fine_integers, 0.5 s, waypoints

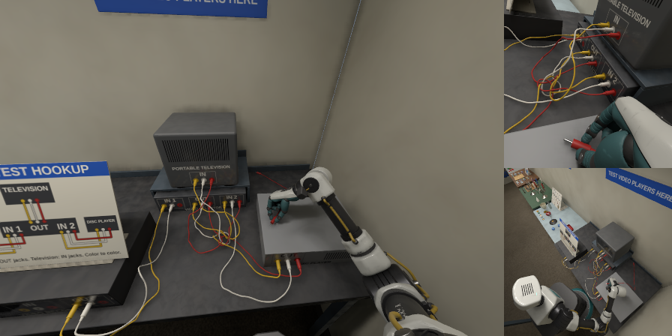R 448 -274 107, -23 27 -94, 82 56 -4, 0, tips 15 37 125, 16 59 125, 7 44 65, -10 42 58, -22 41 53. Base. Head -21 32. Camera 104 -38 629, 75 -31 -58, -36 -93 2
44759,-27445,10654,-13157,-24728,-1857,0,1518,3695,12471,1585,5871,12532,656,4425,6501,-1023,4223,5816,-2175,4100,5282,0,0,0,-3738,5646

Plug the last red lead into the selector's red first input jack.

43921,-26216,10540,-12960,-25024,-1501,0,1579,4299,12291,1674,5243,12327,650,4433,6481,-1029,4231,5813,-2141,4096,5290,-4,-3,-3,-3740,5647
